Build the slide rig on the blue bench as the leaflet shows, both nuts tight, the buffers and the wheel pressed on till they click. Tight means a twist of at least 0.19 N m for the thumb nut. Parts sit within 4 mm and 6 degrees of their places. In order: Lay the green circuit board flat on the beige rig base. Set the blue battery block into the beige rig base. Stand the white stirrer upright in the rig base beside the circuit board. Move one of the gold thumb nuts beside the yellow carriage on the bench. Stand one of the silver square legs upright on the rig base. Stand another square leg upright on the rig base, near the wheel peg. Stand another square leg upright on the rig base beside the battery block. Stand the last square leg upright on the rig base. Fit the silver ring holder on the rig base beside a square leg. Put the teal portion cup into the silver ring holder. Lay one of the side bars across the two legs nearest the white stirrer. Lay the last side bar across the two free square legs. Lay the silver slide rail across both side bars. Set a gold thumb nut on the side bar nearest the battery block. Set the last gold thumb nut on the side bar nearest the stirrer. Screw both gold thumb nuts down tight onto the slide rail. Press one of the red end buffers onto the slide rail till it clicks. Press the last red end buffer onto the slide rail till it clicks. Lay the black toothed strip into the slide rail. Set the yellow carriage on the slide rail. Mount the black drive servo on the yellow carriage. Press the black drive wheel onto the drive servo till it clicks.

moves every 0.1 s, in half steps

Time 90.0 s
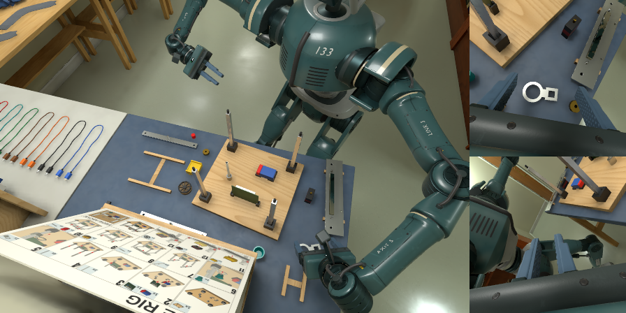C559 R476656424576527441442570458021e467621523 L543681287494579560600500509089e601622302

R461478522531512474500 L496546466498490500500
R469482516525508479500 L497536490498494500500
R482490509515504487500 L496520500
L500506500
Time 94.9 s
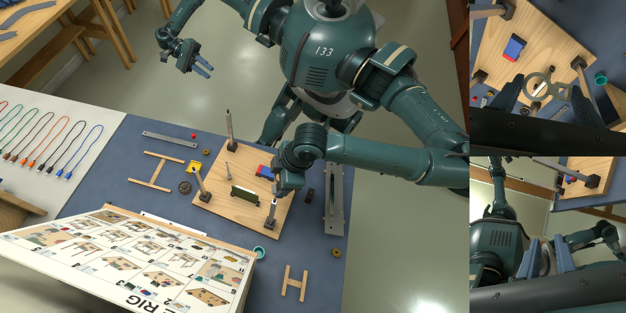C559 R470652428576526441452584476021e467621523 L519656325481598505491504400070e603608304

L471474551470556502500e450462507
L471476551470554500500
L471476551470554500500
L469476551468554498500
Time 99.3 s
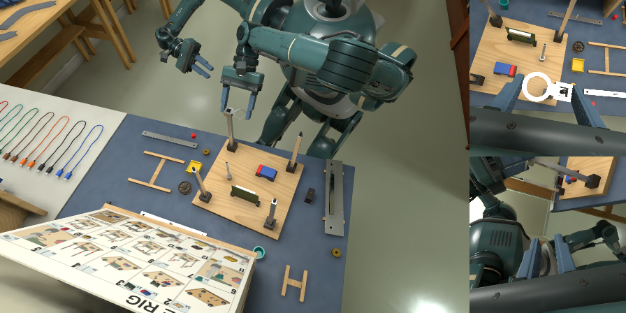C559 R470652428576526441452584476021e467621523 L492644373477581446409501541070e545578343

L496512498
L496510498
hold
hold
L500502500
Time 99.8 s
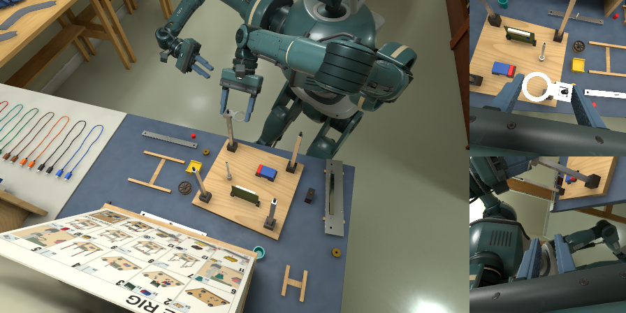C559 R470652428576526441452584476021e467621523 L491646372477581446409501540070e544579343

L500512500
L500526500500500502500
L500542502
L500554500
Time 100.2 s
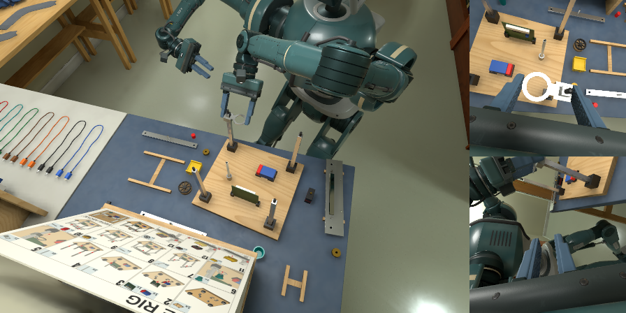C559 R470652428576526441452584476021e467621523 L491651373477581446409500540070e543581343

L500558500
L500560500
L502558502
L502558502
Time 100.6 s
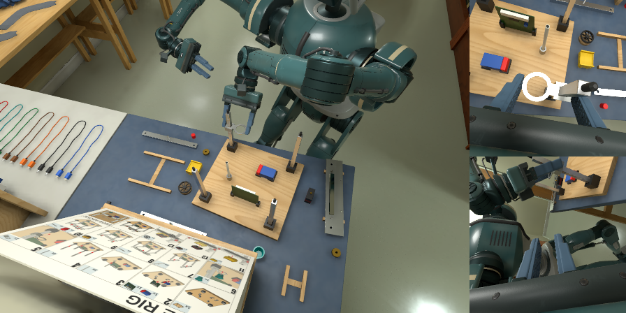C559 R470652428576526441452584476021e467621523 L491663373477581446409501540070e538586343

L500560500e480524509
L500560500
L500558500
L500556500
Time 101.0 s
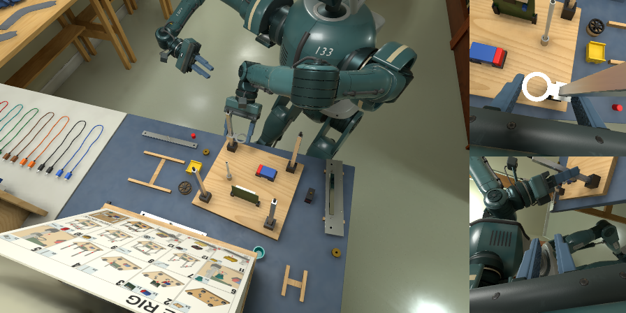C559 R470652428576526441452584476021e467621523 L492676373477581446408501540070e533592345

L500546500
L500538500
L500526500
L500518500
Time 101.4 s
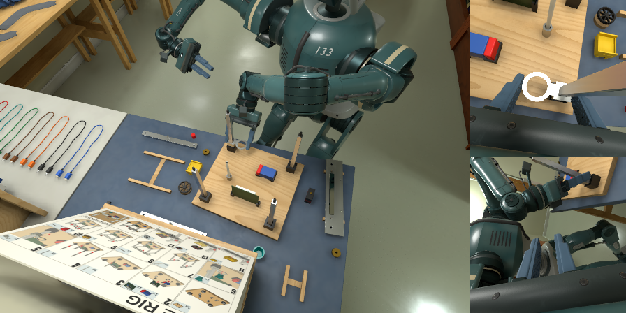C559 R470652428576526441452584476021e467621523 L491684372477581446408500540070e531597346

hold
hold
hold
L500500500500500500510
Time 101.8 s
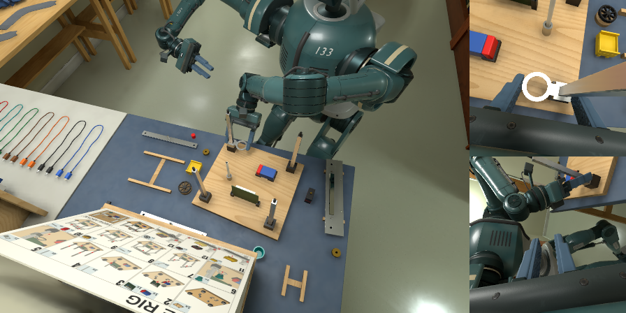C559 R470652428576526441452584476021e467621523 L491685372476581446408500540070e530598346

hold
hold
hold
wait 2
L507480514
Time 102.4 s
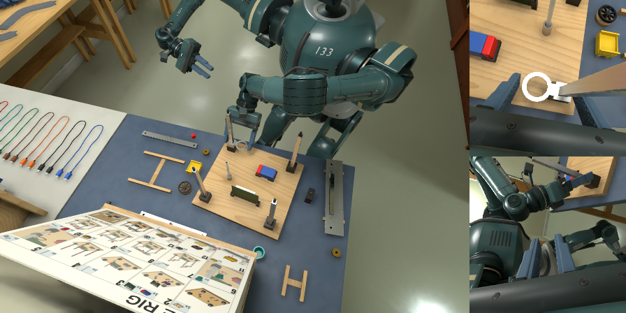C559 R470652428576526441452584476021e467621523 L492685373476581446408500540080e530598346

L513454529500500500465
L516422533
L517398529
L513382521502498502500
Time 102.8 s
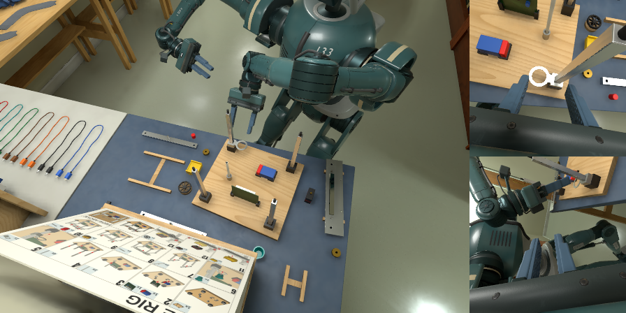C559 R470652428576526441452584476021e467621523 L495668379476581446409500541051e533590348

L509372514504494504500
L506372504509486512500
L501382488515476521500
L490404453519468527500
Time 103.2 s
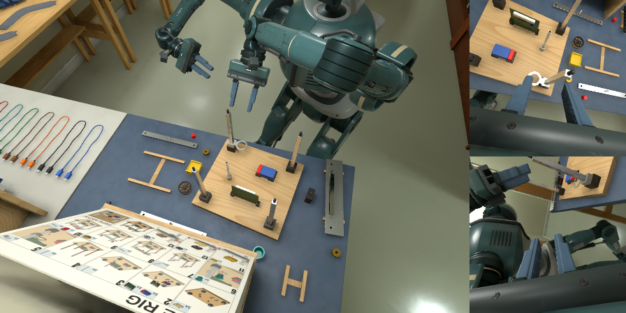C559 R470652428576526441452584476021e467621523 L496642379473582449405487529045e544578344

L482426423523466529500
L475458401525466529500
L474482391525466527500e564518425
L472496386523466525500
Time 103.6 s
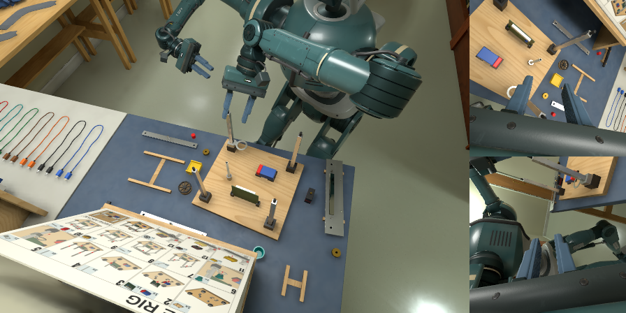C559 R469652428576526441452584476021e467621523 L491634358468584456407464500045e558579329

L472498384525466525500
L478502385527466525500
L486502383527464525500
L500500388525466525500
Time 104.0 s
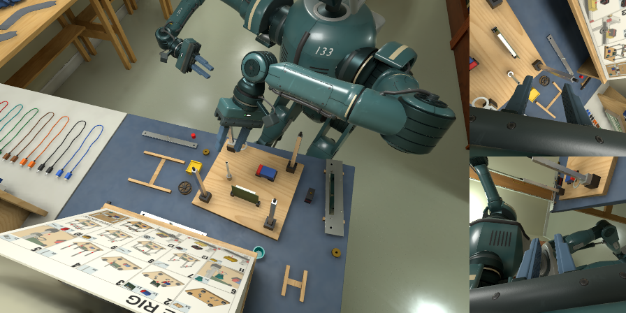C559 R469652428576526441452584476021e467621523 L487634334462585464419451469045e571587316

L514498387527466523500
L532500389529466522500e584536462
L544500392529464522500
L553500401529466520500
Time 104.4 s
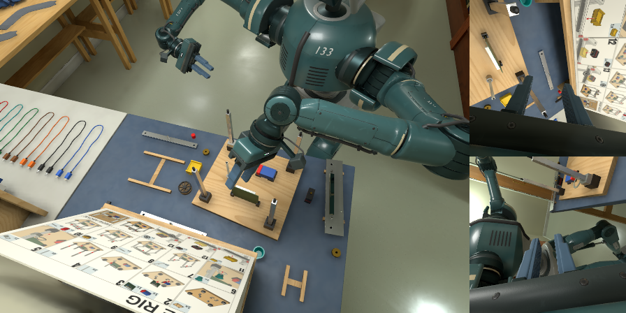C559 R470652428576526441452584476021e467621523 L494634311456585471439448440045e588595308

L559502405529466520500
L563508405531466518500
L561522407531464518500
L550552420531464516500
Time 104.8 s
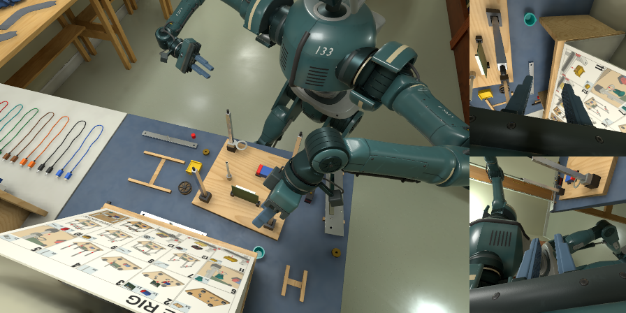C559 R470652428576526441452584476021e467621523 L507637292451584478463458417045e606605305

L539582440533466514500e556542501
L524602463533466514500
L509610484533466514500
L502616498533466512500
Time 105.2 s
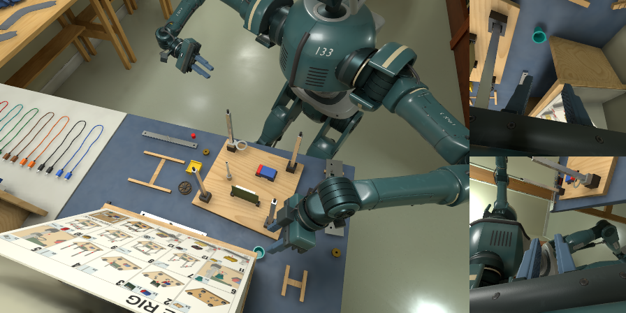C559 R470652428576526441452584476021e467621523 L511659285447584487490478403045e615614305

L500618502533466512500
L498608502530470510500
L496592502526476507500
L490570501518484505500e484518495
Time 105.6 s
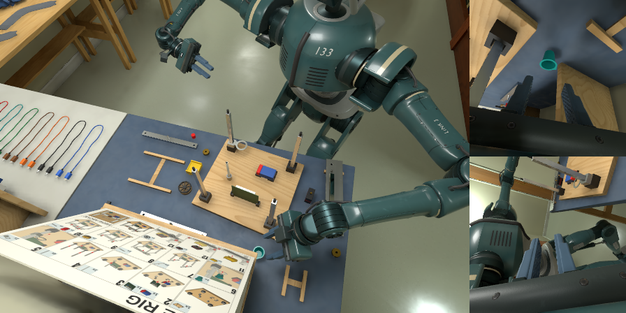C559 R470652428576526441452584476021e467621523 L511680286444582493511499401045e615622305

L486546499510492503500e484508497
L490522499e490502497
hold
hold
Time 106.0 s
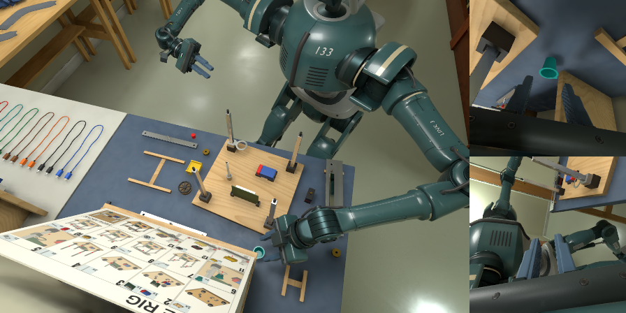C559 R470652428576526441452584476021e467621523 L509684286443582494513501401045e612623304

L500500500
L498502500
L492510500
L486520499
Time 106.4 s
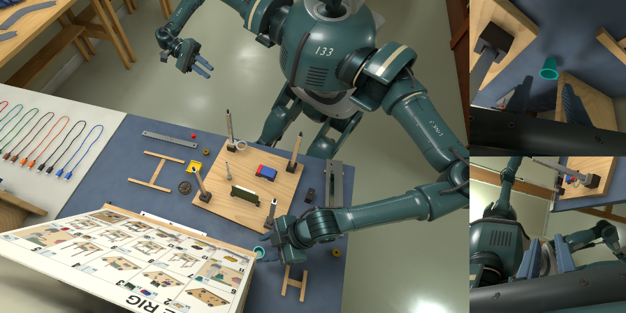C559 R470652428576526441452584476021e467621523 L508685285443582494513501401045e611623304

L482526499
L480528497
L484524497
L486518499500500502500
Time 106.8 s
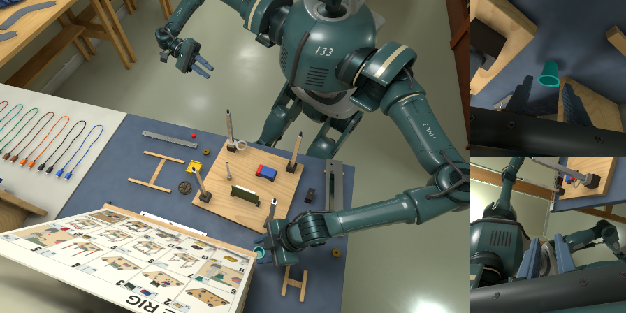C559 R469652428576526441452584476021e467621523 L504691285443582494513501401045e607625303

hold
hold
hold
L500500500500500500497
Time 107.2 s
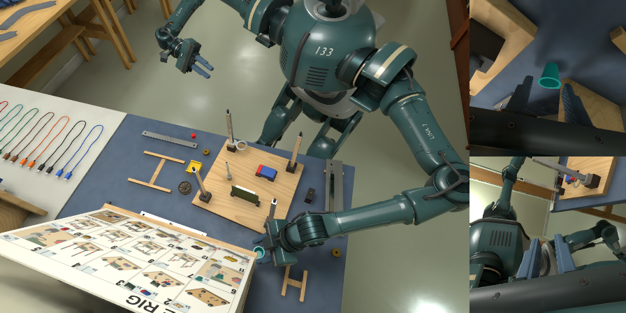C559 R470652428576526441452584476021e467621523 L504691285443582494513501401044e606626303

L500500500500500500496
hold
L500500500500500500497
hold
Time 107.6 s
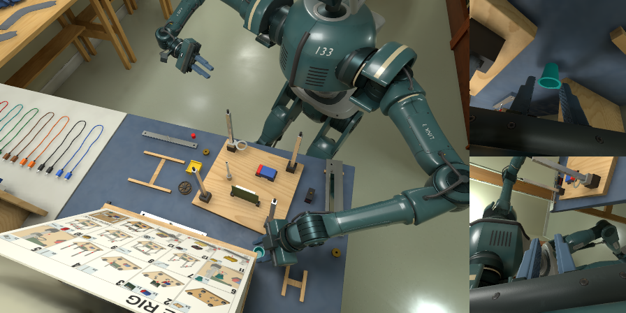C559 R470652428576526441452584476021e467621523 L504692285443582494513501401038e606626303

L500500500500500500497
hold
L500500500500500500497
hold
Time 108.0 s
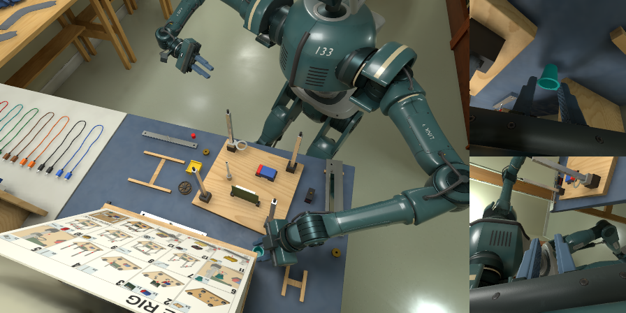C559 R470652428576526441452584476021e467621523 L504692285443582494513501401033e606626303

hold
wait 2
L508482502500504498500
L520468505498512496500
L530468510497530490500
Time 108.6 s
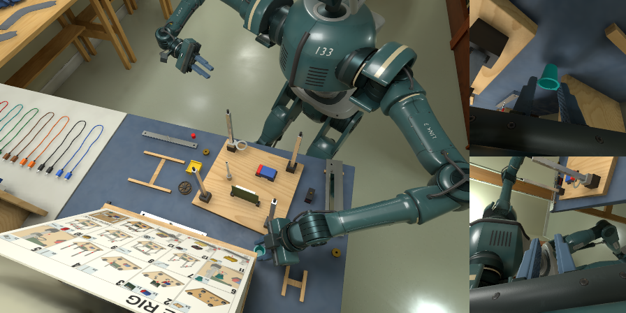C559 R469652428576526441452584476021e467621523 L505688285444582496509501400033e608625303

L537480516495546486500
L539486518495556486500
L541490520497558486500
L541492520499560488500
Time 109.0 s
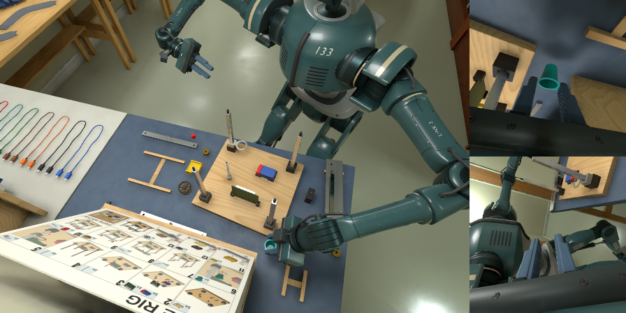C559 R470652428576526441452584476021e467621523 L513685289453588512472498404033e611624304

L543490520501562490500
L543490520502560494500e498496498
L543490520502560496500e496496498
L543492520504560498500e494500498
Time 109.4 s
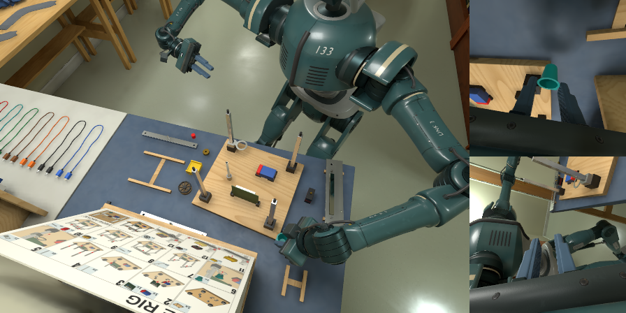C559 R470652428576526441452584476021e467620523 L522682294467589530434501425033e611623304

L543492520508560498500e494504498
L543490520510560503500e490502495
L543490518510560505500
L543490518512558507500
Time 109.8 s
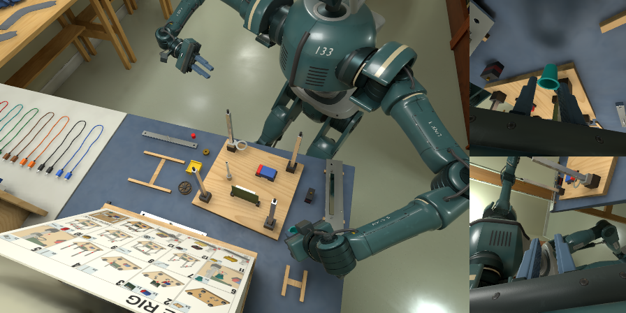C559 R470652428576526441452584476021e467621523 L531680298482586547408502460033e609624304

L541494518514554507500
L533506514512540505500
L522516509508524502500
L510514505504510502500
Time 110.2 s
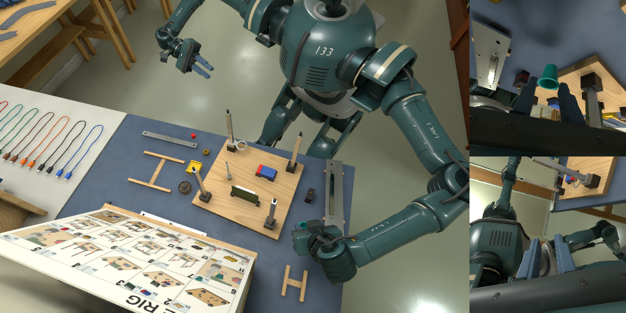C559 R470652428576526441452584476021e467621523 L538681301494582557401500489033e608626303

L502508500502504500500
hold
L500500500
hold
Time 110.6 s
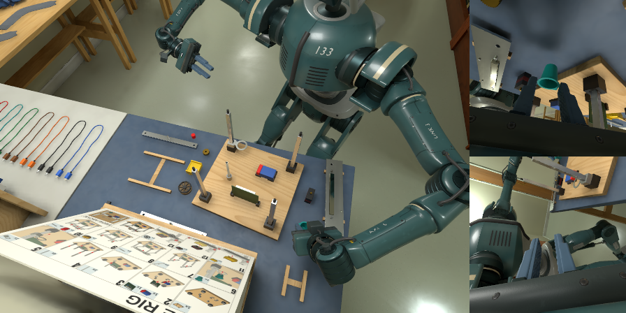C559 R469652428576526441452584476021e467621523 L539682301495581558400500491033e608626303

L500502500
L500506500
L500508500498500498500
L500508500
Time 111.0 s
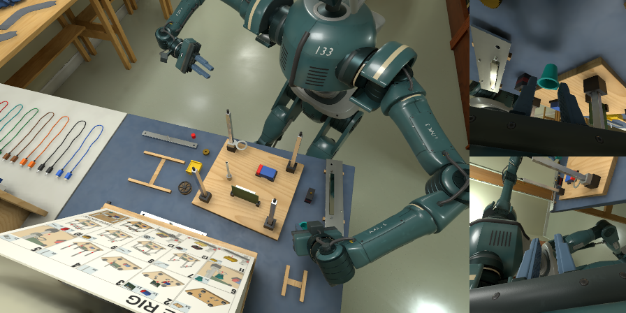C559 R470652428576526441452584476021e467621523 L539683301495581558400501491033e608626303

L500508500
L500510500
L500510500
L500512500
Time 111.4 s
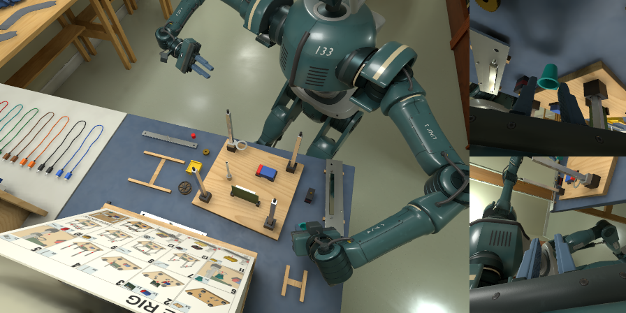C559 R470652428576526441452584476021e467621523 L539685301495582557400501491033e607627303

L500512500
L500512500
L500510500
L500510500
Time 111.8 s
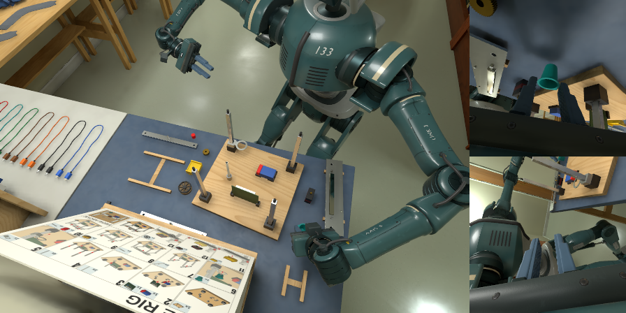C559 R470652428576526441452584476021e467621523 L539687301495582557400501491033e607628303

L500510500
L500512500
L500512500
L500512500
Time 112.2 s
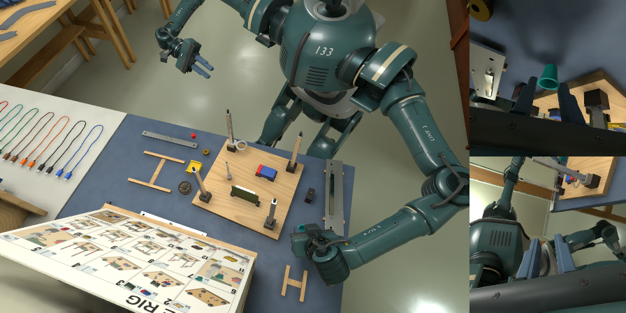C559 R470652428576526441452584476021e467621523 L539689301495582558400501491033e607629303

L500510500
L500510500
hold
hold
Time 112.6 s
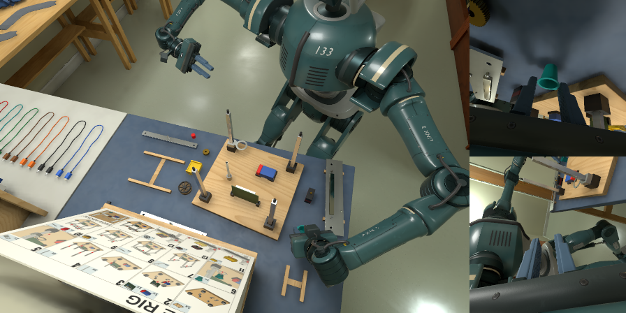C559 R470652428576526441452584476021e467621523 L539691301495582558400501491033e606629303

hold
L500502500500500500510
hold
hold
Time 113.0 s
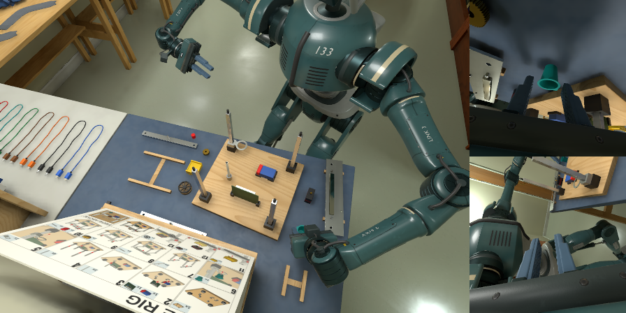C559 R470652428576526441452584476021e467621523 L539692301495582557400501491043e606630303

hold
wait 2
L501482490
L501464480
L501444478
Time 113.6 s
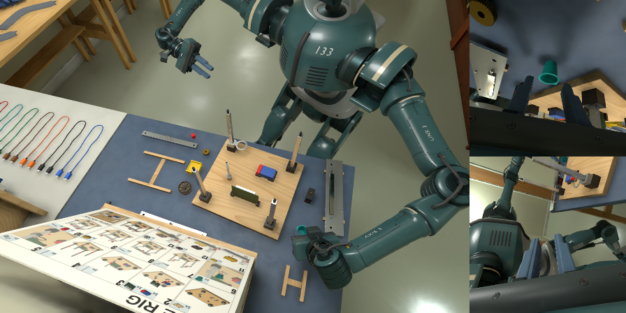C559 R470652428576526441452584476021e467621523 L539687298495582557400501491043e606628303

L501436484e500472498
L501440490
L500454496
L500476500
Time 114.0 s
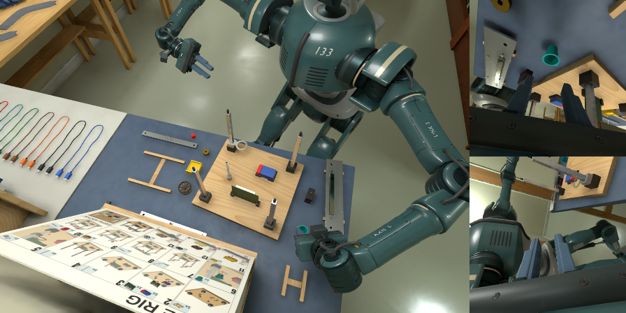C559 R470652428576526441452584476021e467621523 L539676297495582557400501491043e606624303

hold
hold
hold
B501498504
B502494514
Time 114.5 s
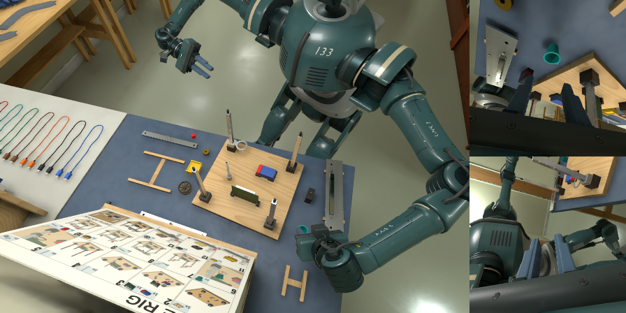C559 R469652427577526441452584475021e466621523 L540675297495582557401501490043e607624303

B503488529
B504482543
B506477556
B508474566
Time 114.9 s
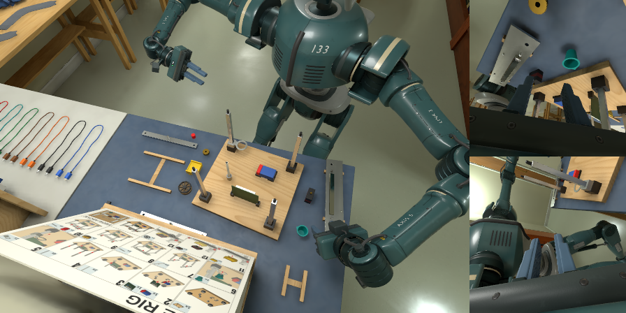C559 R464652419584526452456584469021e450621514 L551675299487582556403501477043e615624313

L500500500 B509471572
B509470575
B509470575
B508472569
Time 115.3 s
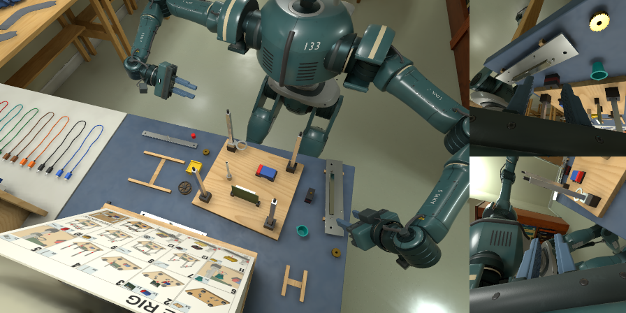C559 R457652403592526472464584460021e424621494 L569675305475582552410501456043e628624332

B507475562
B506479552
B505484539
B503490525
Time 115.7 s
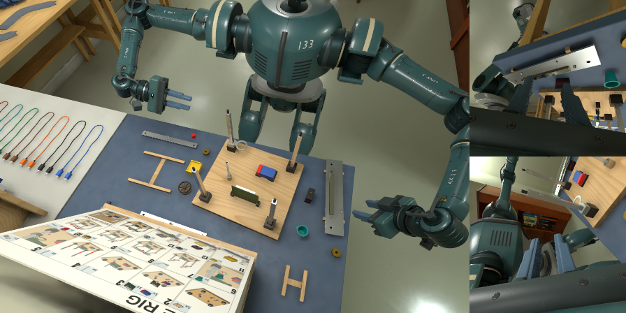C559 R454653392595526485470584456021e407621475 L579675311468582548417501444043e635624348

hold
hold
hold
hold
hold
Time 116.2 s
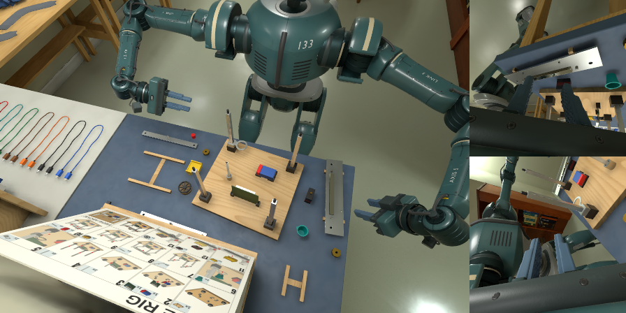C559 R455652392595526485470584455021e406621473 L579675311468582548418501443043e635624350

hold
L480504497488502495509
L456506492477504489500
L434508489465504484500
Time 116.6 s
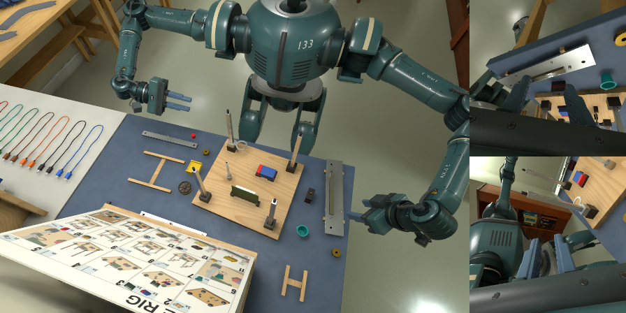C559 R455652392595526485470584455021e406621473 L573676310473588539417499445052e634623349

L423510486457506480500
L417510486453508476500
L413510484451508473500
L413508482451506473500
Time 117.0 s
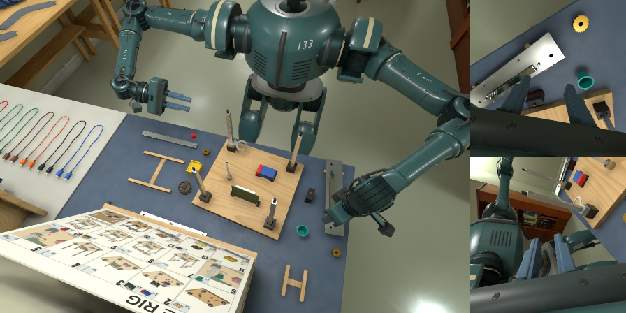C559 R455652392595526485470584455021e406621473 L556679307493599508414498450052e626619344

L413508482451508473500e416470466
L417506482453508474500
L427508484459508476500
L449516487471504484500
